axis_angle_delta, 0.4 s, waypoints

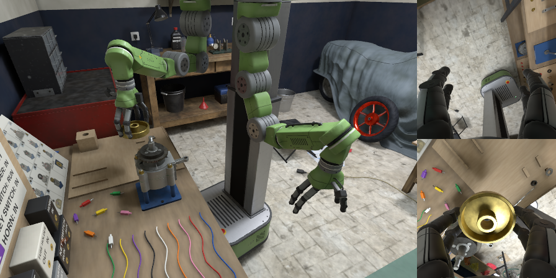R 500 39 228, 0 0 -100, -77 -64 0, 91, tips 19 -52 147, 18 55 147, -18 56 147, -18 -54 147. L 114 573 70, 0 0 -100, 85 -53 0, 126, tips 18 74 147, 18 -74 147, -18 -74 147, -18 74 147. Base. Camera 693 832 645, -47 -71 -52, -83 55 -1

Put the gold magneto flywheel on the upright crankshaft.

right position: -1.5 10.4 6.0; rotation: 0.82 0.52 0.23 0.2; gripper: 7.6; thumb: -0.1 3.0 -0.4; index: 0.1 -4.8 -0.8; middle: 0.1 -4.9 -0.7; ring: 0.1 4.9 -0.9
left position: 0.0 0.0 0.0
base: 0.0 0.0 0.0
